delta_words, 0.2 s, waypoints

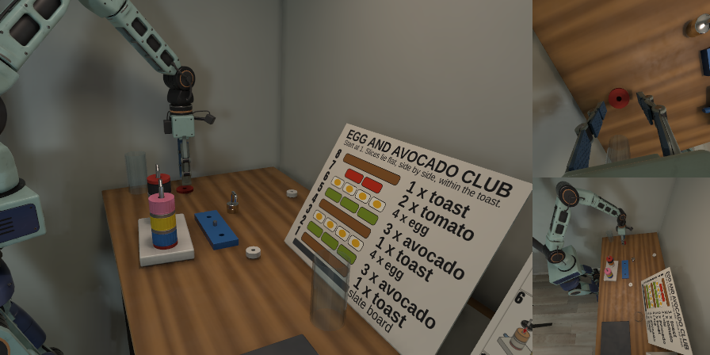R -240 397 1129, 0 100 -1, 30 -1 -95, 68. Base. Camera 452, 0 34 94, 100 -1 0

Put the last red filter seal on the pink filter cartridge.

R left 4 down 3 away 4 tipaway 0
